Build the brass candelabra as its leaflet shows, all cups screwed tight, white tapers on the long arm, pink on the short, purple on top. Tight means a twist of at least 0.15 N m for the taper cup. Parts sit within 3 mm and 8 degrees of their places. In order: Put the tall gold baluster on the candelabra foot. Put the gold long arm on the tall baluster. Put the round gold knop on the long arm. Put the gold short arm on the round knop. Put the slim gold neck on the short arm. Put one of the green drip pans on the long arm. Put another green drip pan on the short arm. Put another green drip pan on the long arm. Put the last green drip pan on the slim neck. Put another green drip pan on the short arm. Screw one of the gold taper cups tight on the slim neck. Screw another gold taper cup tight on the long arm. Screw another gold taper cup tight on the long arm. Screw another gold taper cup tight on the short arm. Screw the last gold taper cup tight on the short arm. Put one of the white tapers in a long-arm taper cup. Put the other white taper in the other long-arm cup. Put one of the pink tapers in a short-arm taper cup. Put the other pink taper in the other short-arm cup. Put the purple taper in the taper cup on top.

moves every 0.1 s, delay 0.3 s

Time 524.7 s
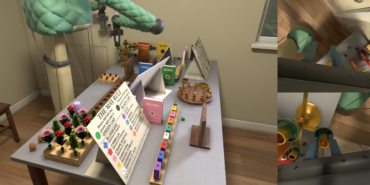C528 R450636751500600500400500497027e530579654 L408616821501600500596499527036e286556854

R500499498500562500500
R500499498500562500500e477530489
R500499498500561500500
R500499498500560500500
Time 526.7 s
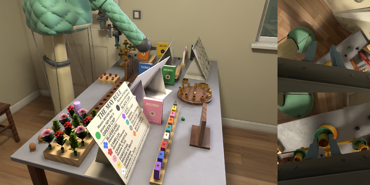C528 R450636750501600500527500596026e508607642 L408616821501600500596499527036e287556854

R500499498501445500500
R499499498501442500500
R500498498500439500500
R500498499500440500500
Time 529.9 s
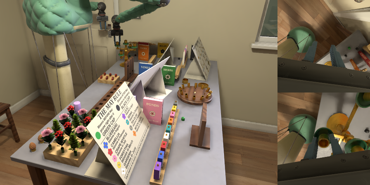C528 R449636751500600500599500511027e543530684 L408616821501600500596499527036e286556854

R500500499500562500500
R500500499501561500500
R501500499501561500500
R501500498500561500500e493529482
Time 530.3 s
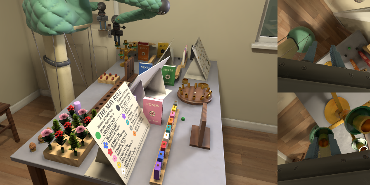C528 R449636751500600500573500432027e542543675 L408616821501600500596499527036e286556854

R501500498500561501500
R501500498500562500500
R501500498500561500500
R501500498500560500500
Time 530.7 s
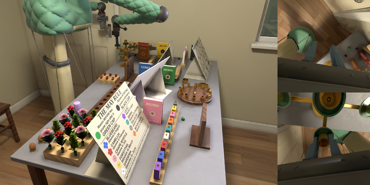C528 R450636751500600500482500402027e539559665 L408616821501600500596499527036e286556854

R501499498500561500500e487528486
R501500498500561500500
R501500498500561500500
R501500498500561500500
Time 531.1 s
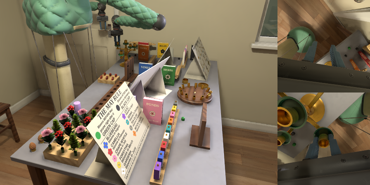C528 R450636751500600500413500451027e534572657 L408616821501600500596499527036e286556854

R501499498500561500500e482529488
R501500498500560500500
R501500498500561500500
R501500498500560500500
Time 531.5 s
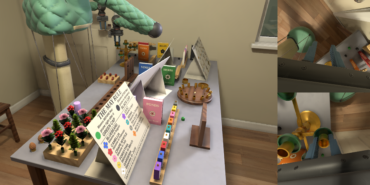C528 R450636751500600500403500526027e528582652 L408616821501600500596499527036e287556854

R500500498500560500500
R500500499500560500500e473530491
R500500499500560500500
R500500499500542500500
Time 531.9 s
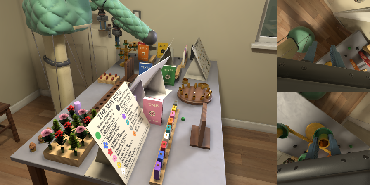C528 R450636750500600500457500590027e519594646 L408616821501600500596499527036e287556854

R500500499500518500500
hold
hold
R500499499500500500500
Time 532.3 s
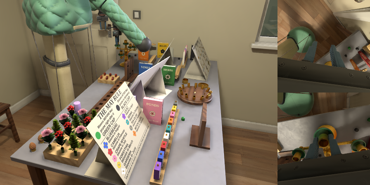C528 R450636750500600500525500597027e508606642 L408616821501600500596499527036e287556854

hold
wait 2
R500499499500495500514
R500499499500475500508
R500500499500453501500
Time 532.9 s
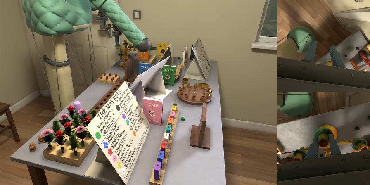C528 R450636750500600500527500596027e508607642 L408616821501600500596499527036e287556854

R500500498500441501500
R499499498500440500500
R500498498501439500500
R499498498500439501500
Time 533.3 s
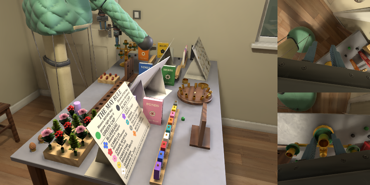C528 R450637751500600500483500598035e516598645 L408616821501600500596499527036e287556854

R500498498500440501500e523467517
R500498499500440500500
R500498499500438500500
R500499498500439500500
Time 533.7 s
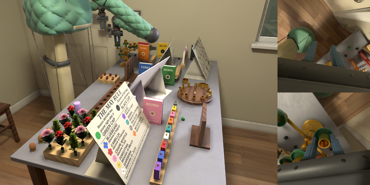C528 R450637750500600500418500558035e524589649 L408616821501600500596499527036e286556854

R500499498500439501500e516468516
R500499498500440501500
R500498499500439501500
R500499499500439500500
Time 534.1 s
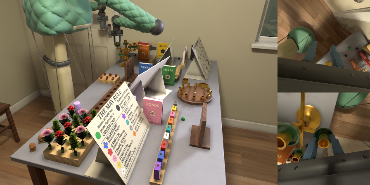C528 R450637751501600500407501464035e533572657 L408616821501600500596499527036e286556854

R500498499500440500500e512468520
R500499498500439500500
R499498499500439501500
R499498499500439501500
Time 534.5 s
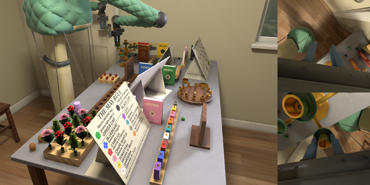C528 R450637751500600500468500405035e538560664 L408616821501600500596499527036e286556854

R500498499500439500500e506467522
R500499498500439500500
R500498498500438500500
R500499498500439500500
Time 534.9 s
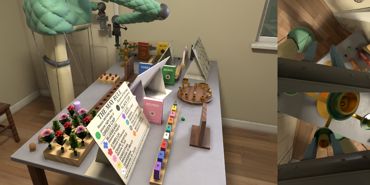C528 R450636751500600500552500414035e542547672 L408616821501600500596499527036e286556854

R500498498500439500500e501465525
R500499499500443500500
R500499499500464500500
R500499498500486500500
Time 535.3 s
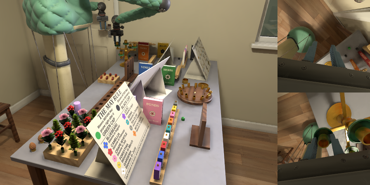C528 R449636751500600500599500486035e543534681 L408616821501600500596499527036e286556854

hold
hold
R499499499500525500482
R499499499500549500500
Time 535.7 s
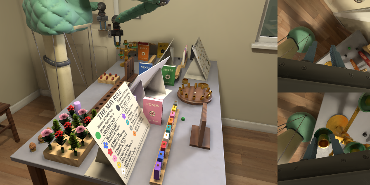C528 R450636751500600500596500529035e543528684 L408616821501600500596499527036e286556854

R500500498500560500500
R500499498500561500500e498531480
R500499499500560500500
R500499499500560500500
